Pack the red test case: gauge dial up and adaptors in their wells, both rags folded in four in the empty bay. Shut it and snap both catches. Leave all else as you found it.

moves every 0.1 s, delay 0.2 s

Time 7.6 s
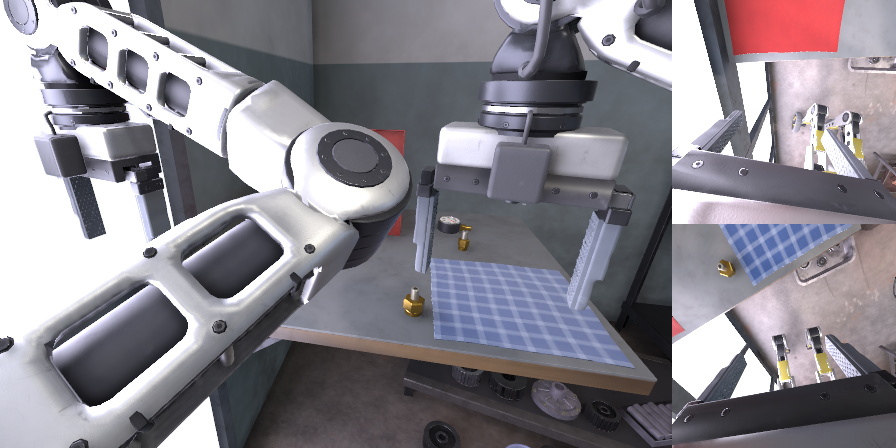C522 R535541312500600500589500454110e583517268 L443542333500600500589500454110e502519308 E527522

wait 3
Re502499500 Le501499500
R500501500e503497500 L500501500e502497500
Re503497500 Le502497500
Re503497501 Le502497500
Re503496501 Le503495500
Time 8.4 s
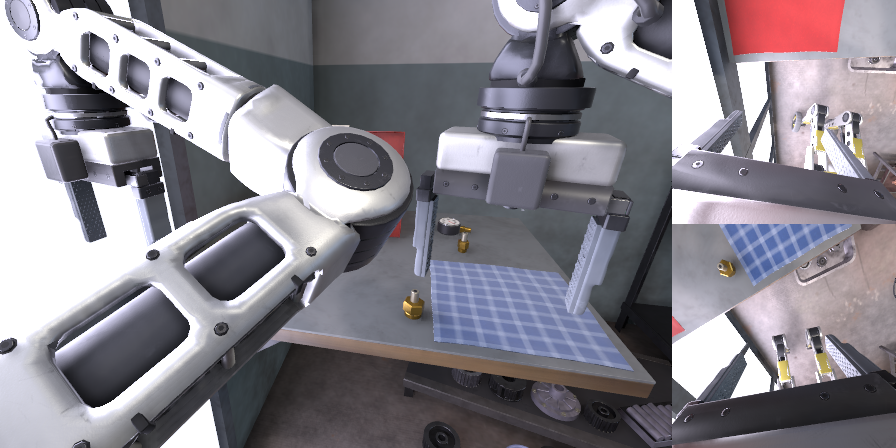C522 R535543312500600500589500454110e584518268 L443544333500600500589500454110e502521308 E527522

Re504494500 Le503494500
Re504494500 Le503495500
Re504494500 Le503494500
Re504493500 Le503493500
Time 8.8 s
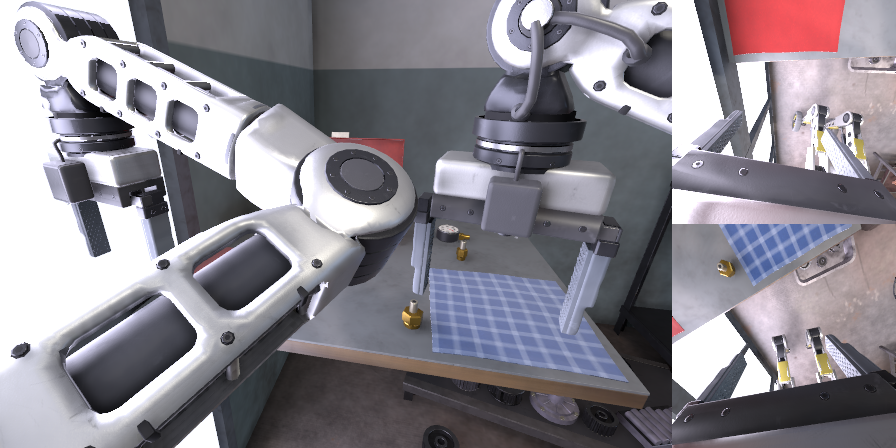C522 R535547312500600500589500454110e585521268 L443549333500600500589500454110e503523308 E527522

Re505493500 Le503493500
Re505492500 Le503492500
Re504491500 L500501500e504492499
Re504492500 Le503492499
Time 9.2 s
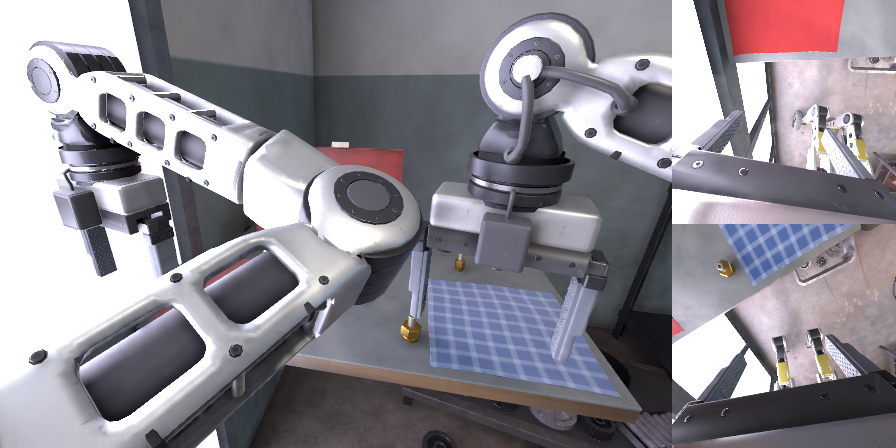C522 R535556312500600500589500454110e587525268 L443557333500600500589500454110e505528307 E527522

R500501500e504492500 Le503492499
Re504491500 Le503491499
Re504490499 Le503491499
Re503490499 Le502491499
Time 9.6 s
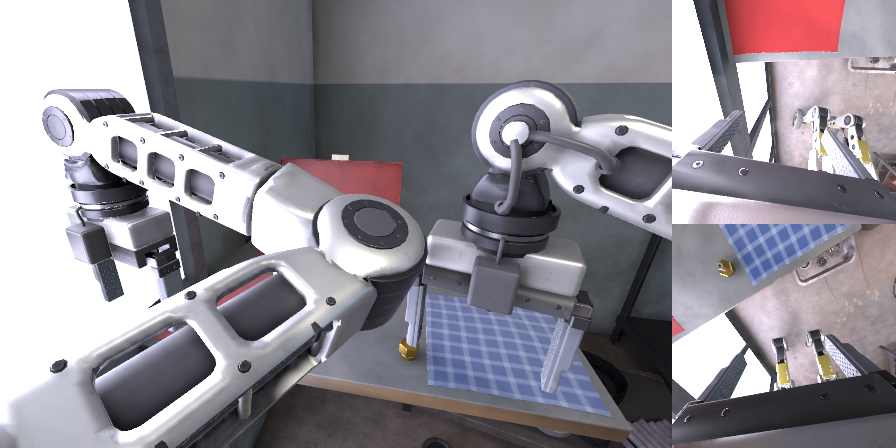C522 R535564312500600500589500454110e589530268 L443565333500600500589500454110e506533307 E527522

Re503491499 Le502492499
Re502492500 Le502492499
Re502490500 Le502492499
R500500500e502490499 Le500497499
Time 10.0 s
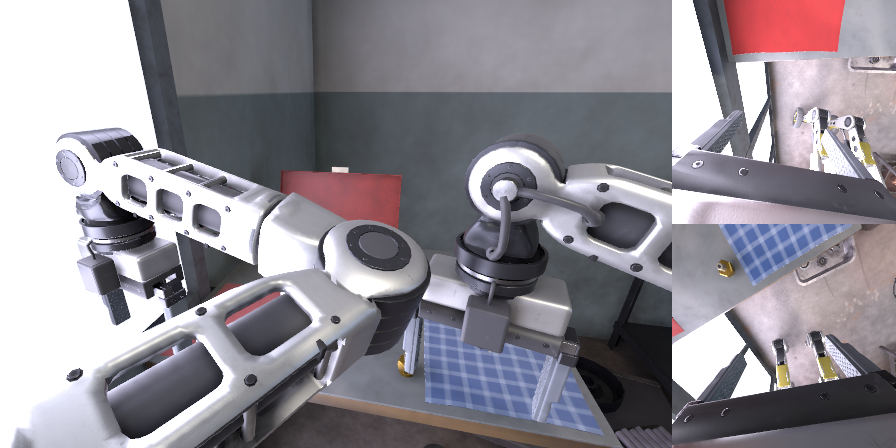C522 R535573312500600500589500454110e590535268 L443574333500600500589500454110e507538307 E527522

Re502490499 Le500500499
Re502492499 Le499500499
Re501492499 L500499500e499501498
R500499500e501490499 Le499499497
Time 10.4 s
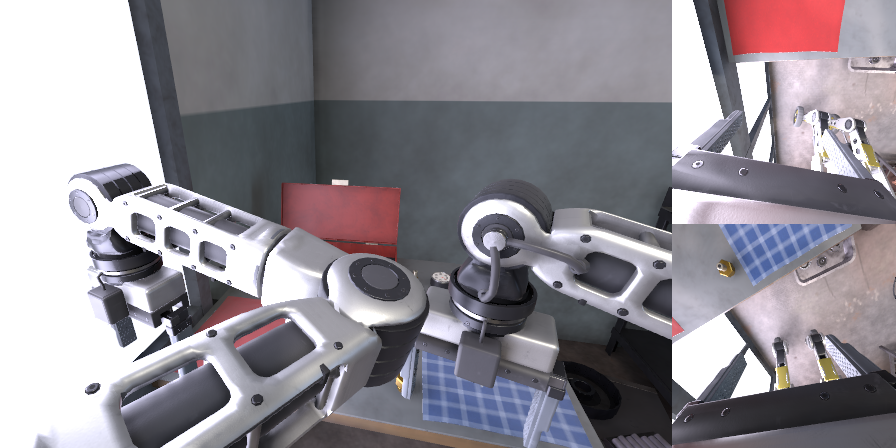C522 R535582312500600500589500454110e591540268 L443583333500600500589500454110e507545306 E527522

Re501489499 Le499498497
Re501491499 Le499499497
Re500493499 Le499500497
Re500494499 Le498500497
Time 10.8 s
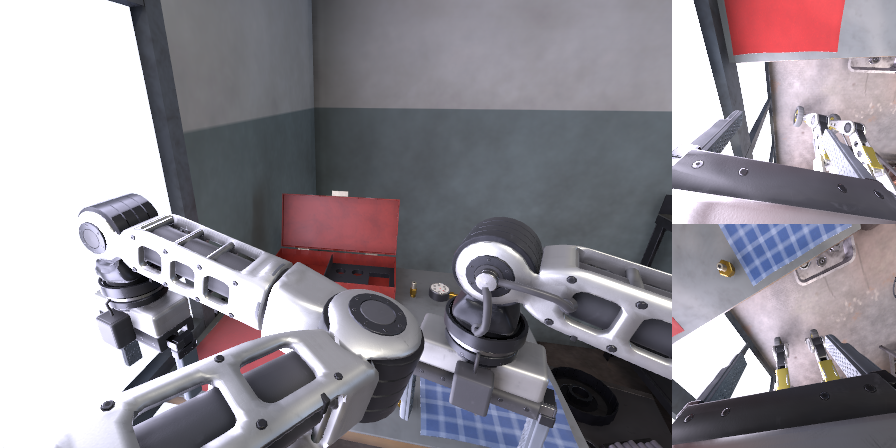C522 R535591312500600500589500454110e591544267 L443592333500600500589500454110e507554305 E527522

hold
Re500496500 Le499500498
R500499500 L500499500
Re500496500 Le499500499
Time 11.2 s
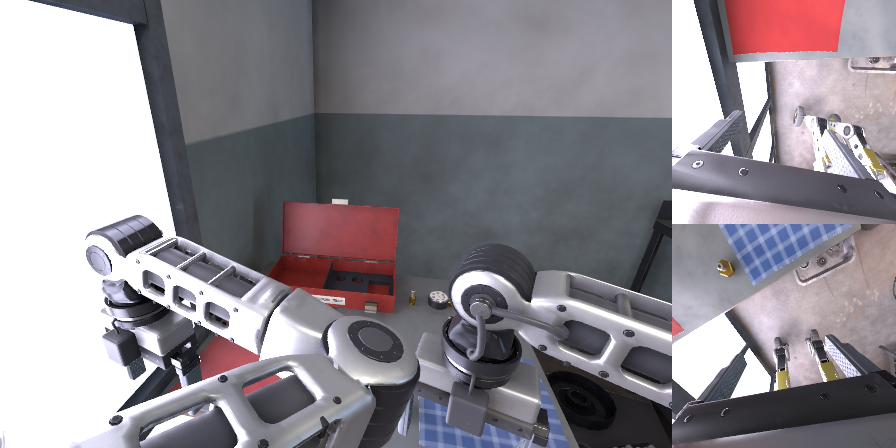C522 R535596312500600500589500454110e592548267 L443597333500600500589500454110e506559304 E527522

hold
hold
hold
hold
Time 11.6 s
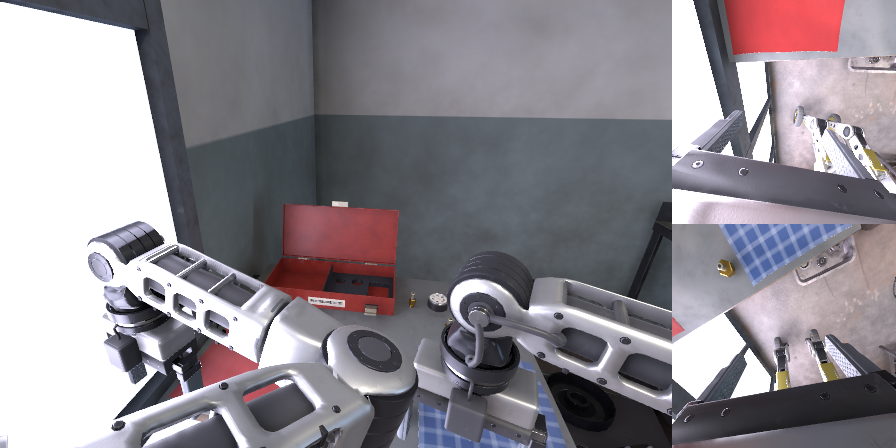C522 R535598312500600500589500454110e592548267 L443599333500600500589500454110e506562303 E527522

E497507
E488529
E476558
E468579
E468579
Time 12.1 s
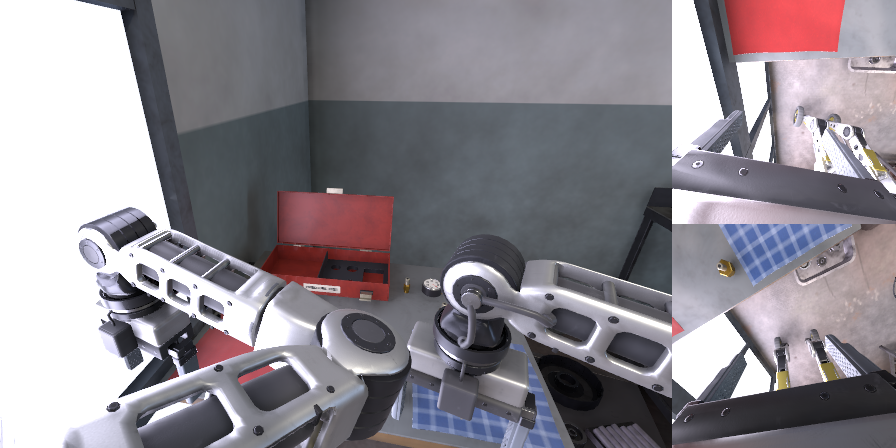C528 R532596313500600500591500458110e590546271 L438597331500600500591500458110e503559304 E525528

E477556
hold
hold
hold
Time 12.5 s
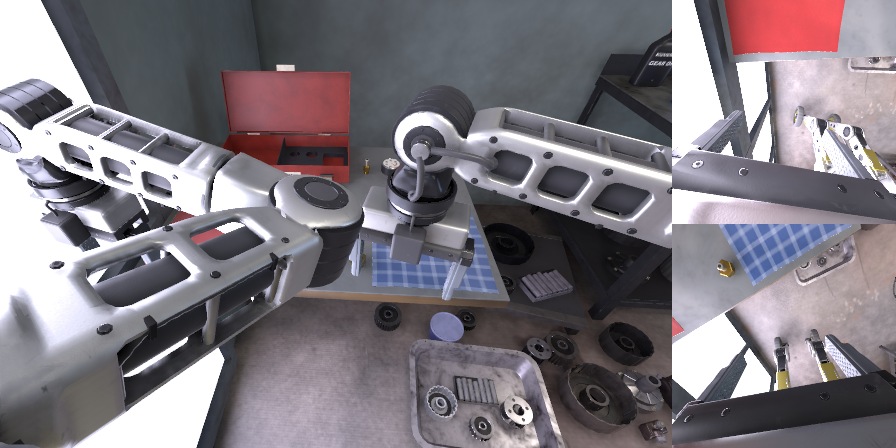C544 R522590318500600500595500468110e584540282 L427591325500600500595500468110e494553305 E518544

hold
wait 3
L500500501499501500500
L500500502498503501500
L498501503496507502500
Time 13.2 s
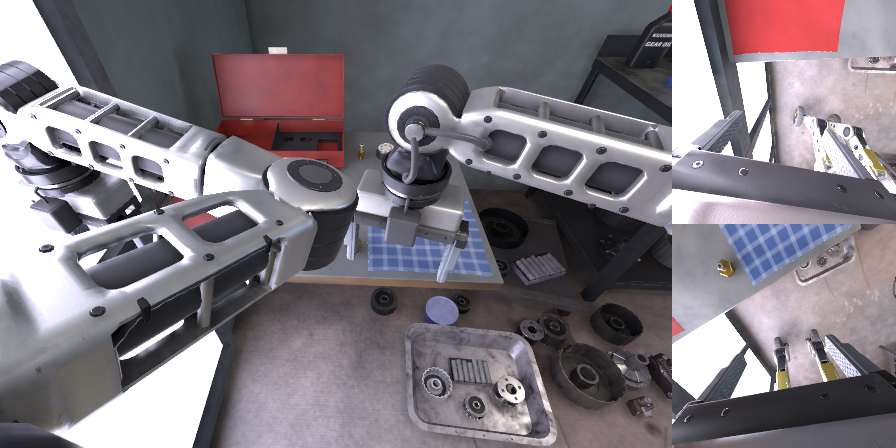C545 R521589318500600500595500469110e584540283 L427591325500600500595500468110e494553305 E518545

L497501505493511504500
L496501507490515505500e500500500
L496501509488519506500e500499500
L494500512486523507500e499501500
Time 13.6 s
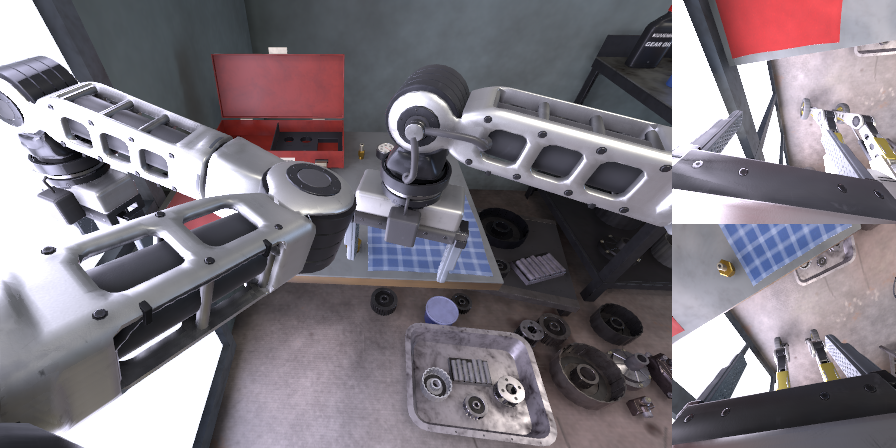C545 R521589318500600500595500469110e584540283 L426591326495600492590501456110e493554305 E518545

L493498514483526508500e498503500
L493496517481529509500e498503500
L493493521480531510500e499503500
L493490526479533511500e498503500
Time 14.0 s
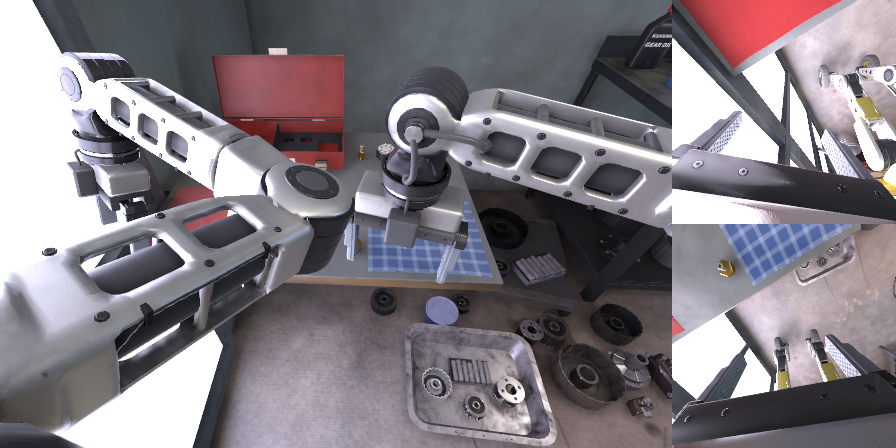C545 R521590318500600500595500469110e584540283 L423591333474592471563494423110e493555306 E518545

L495489530477534512500e498503500
L498487533475535513500e499504500
L501486536475535514500e499504499
L506484540475534514500e498504499
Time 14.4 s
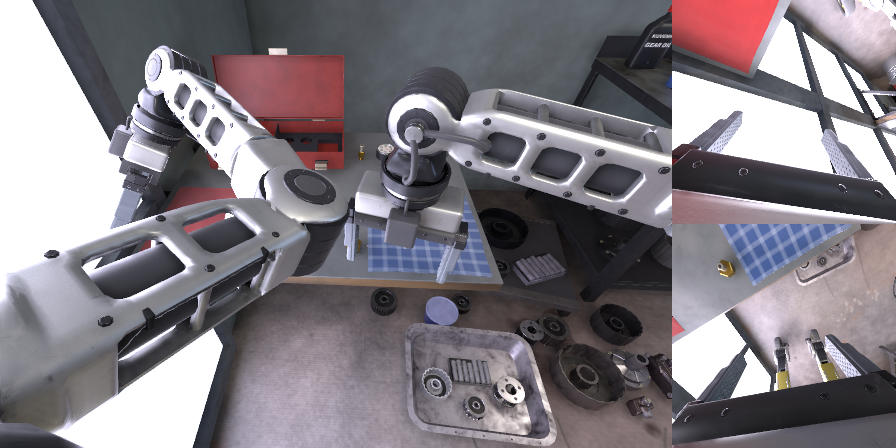C545 R521590318500600500595500469110e584540283 L421586344445575463526474407110e492556306 E518545

L510485541475532514500e498503500
L514486541476530515500e498504500
L519487541478528515500e499503499
L522489538479526514500e499503499
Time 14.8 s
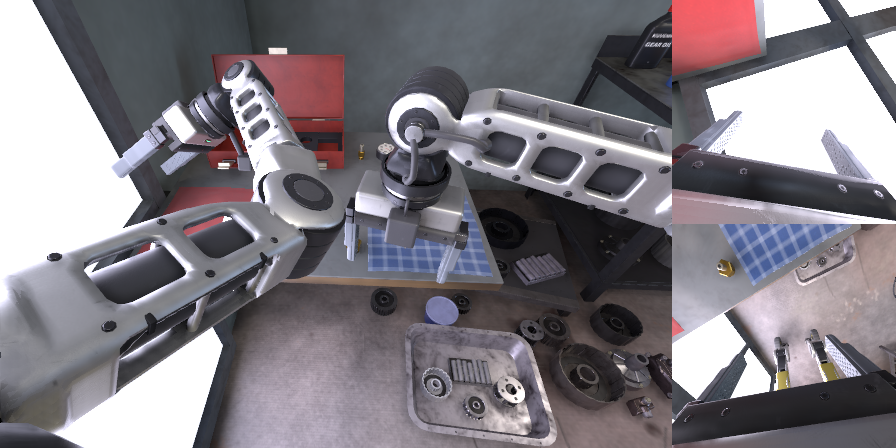C545 R521590318500600500595500469110e584540283 L424579362415547475490440421110e491557306 E518545

L523491533481523513500e499503499
L523494528484519512500e499503499
L521496524487516511500e500502499
L517497518490513509500
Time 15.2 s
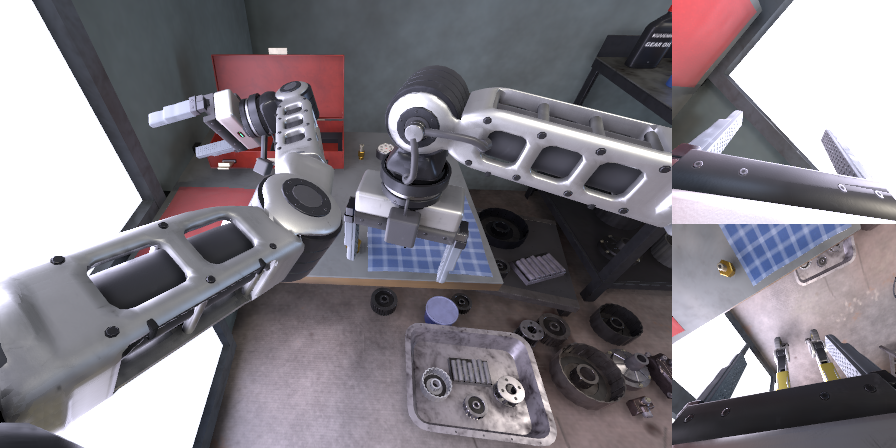C545 R521590318500600500595500469110e584540283 L434575378403523499481416450110e490559306 E518545

L513498512493509506500
L508499507497504503500
L503500503499501501500
hold
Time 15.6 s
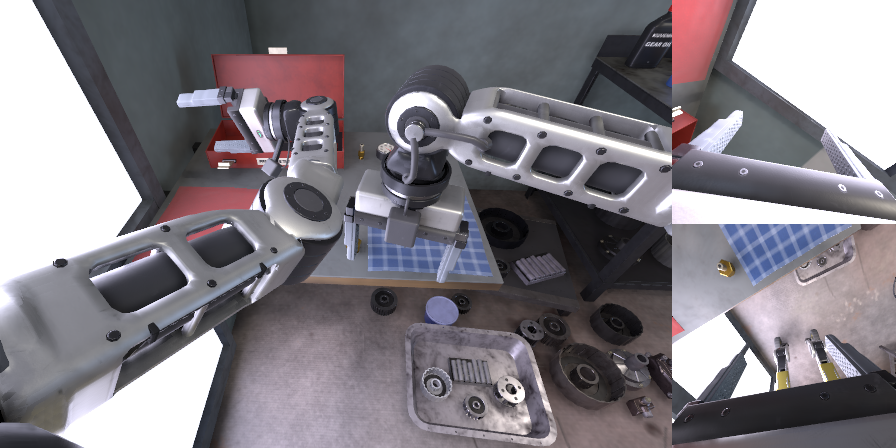C545 R521589318500600500595500469110e584540283 L441573385402512514484407466110e490559306 E518545

hold
hold
L499499501502500500500
L498496501504500501500
L497492502506500502500
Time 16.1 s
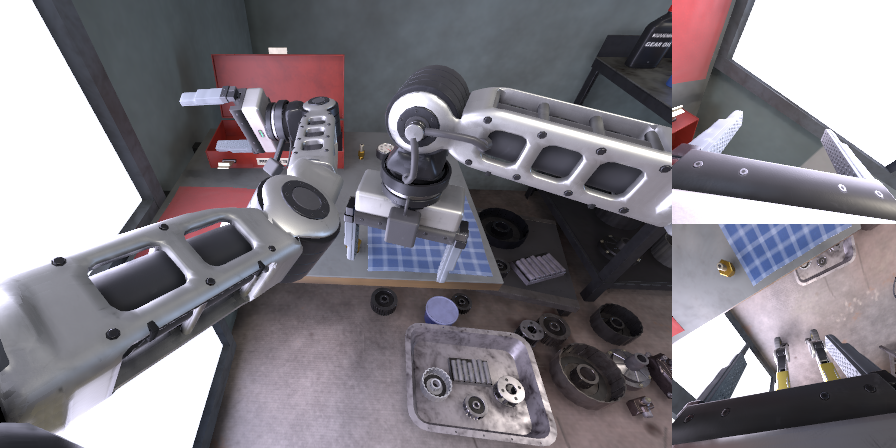C545 R521589318500600500595500469110e584540283 L441573385402511514485407465110e489559306 E518545

L496489503509500502500
L494487504511500503500
L494484505514500505500
L494481505516500505500e491504504
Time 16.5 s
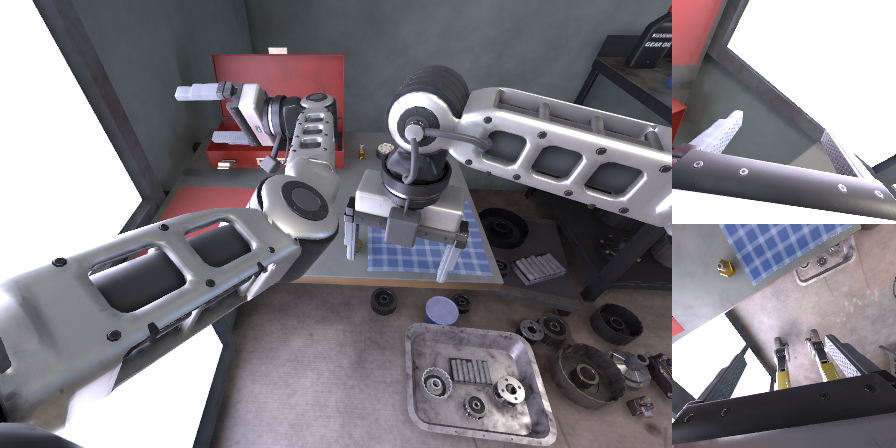C545 R521589318500600500595500469110e584540283 L440569387401507515487412455110e489559307 E518545

L495478505519501505500e490505503
L495476506521502507500e491504503
L496474506523503508500e491504504
L497472506524504508500e489505504
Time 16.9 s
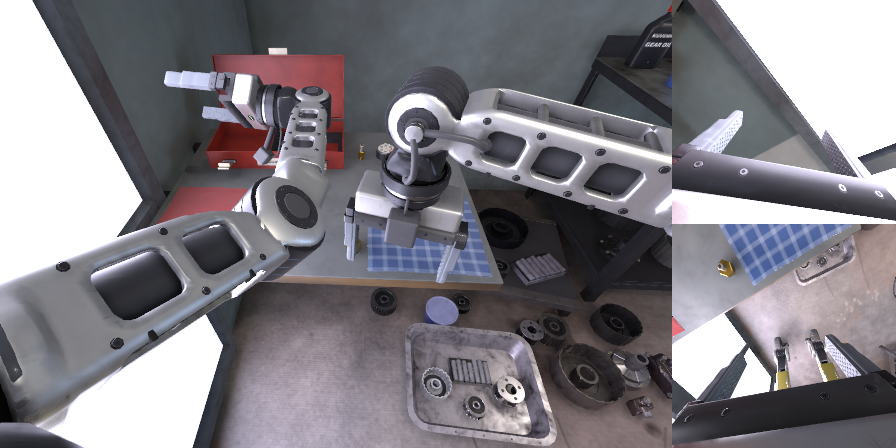C545 R521590318500600500595500469110e584540283 L437561389401495516493426433110e485561308 E518545

L498471505526506508500e488505504
L500470505527508509500e487505503
L504470505528510510500e487505504
L507471505529512511500e486506504
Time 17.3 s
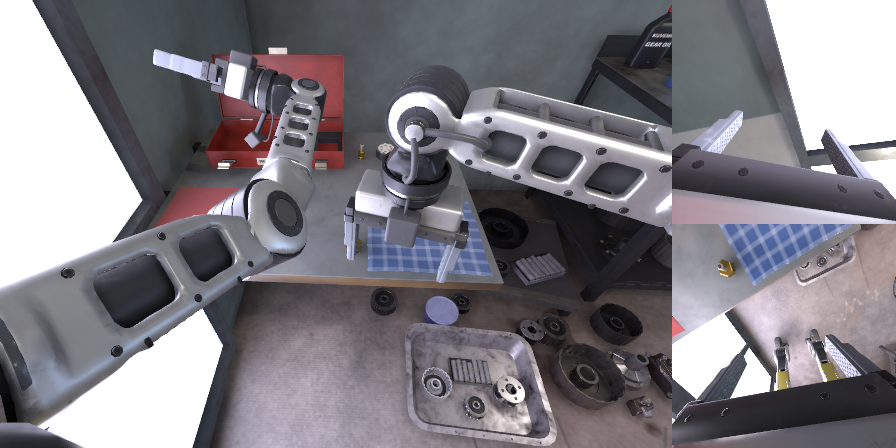C545 R521590318500600500595500469110e584540283 L436546392405473518494461408110e479563310 E518545

L509472504529514512500e485507504
L512473504529517513500e483508503
L514477505527521515500e480511501
L513483508520525519500e475521496
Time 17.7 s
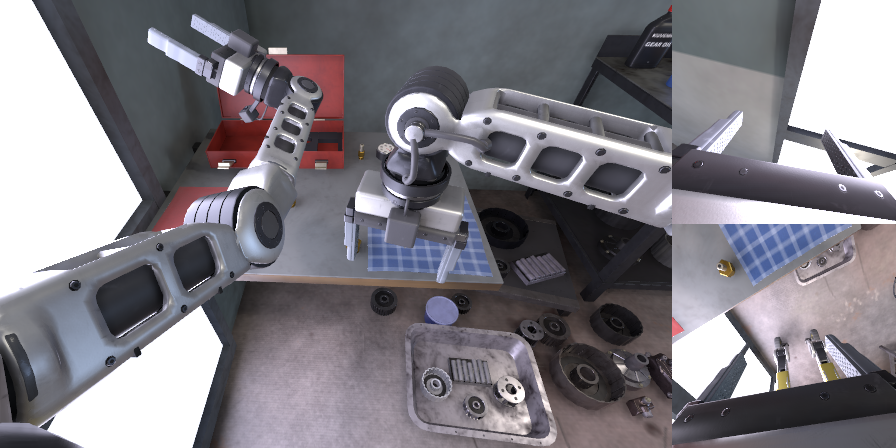C545 R521590318500600500595500469110e584540283 L440535393414452519479497402110e475565312 E518545

L506491511504521522500
L496500510488509522500
L486505506479496522500e478532478
L478507501475488523500e482530476
